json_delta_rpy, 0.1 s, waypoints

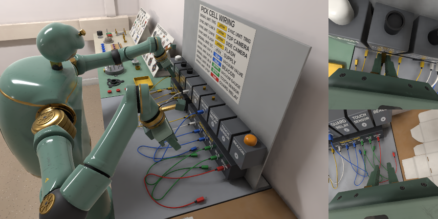R 454 -379 257, 50 0 -87, 0 -100 0, 22. L 646 218 177, 49 0 -87, 0 -100 0, 12. Camera 281 -844 742, 23 78 -58, 96 -29 0

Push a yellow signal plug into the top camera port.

{"right": {"position": {"x": 1.6, "y": -0.1, "z": -0.6}, "rotation": {"roll": 0.3, "pitch": -0.1, "yaw": 0.1}}, "left": {"position": {"x": 13.1, "y": 0.3, "z": -0.3}, "rotation": {"roll": -0.1, "pitch": -0.8, "yaw": 0.2}, "grip": 0.00}}
